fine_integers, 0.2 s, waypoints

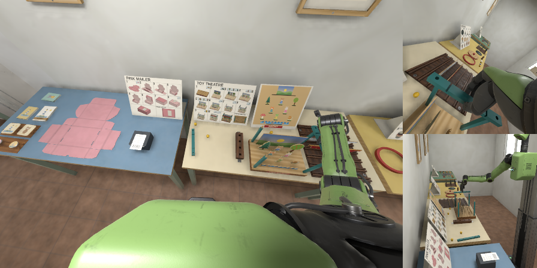R 459 -625 1051, -1 -7 -100, -1 -100 7, 17, tips 15 30 124, 24 61 125, 6 61 125, -10 43 55. Base. Camera 118 1 1678, 51 2 -86, 3 -100 0
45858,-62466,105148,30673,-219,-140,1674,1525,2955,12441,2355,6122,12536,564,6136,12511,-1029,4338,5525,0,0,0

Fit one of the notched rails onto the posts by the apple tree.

45315,-63529,105223,30578,-1164,97,182,1774,4979,11822,2193,5068,12167,530,5322,12111,-1027,4341,5518,-2,0,0
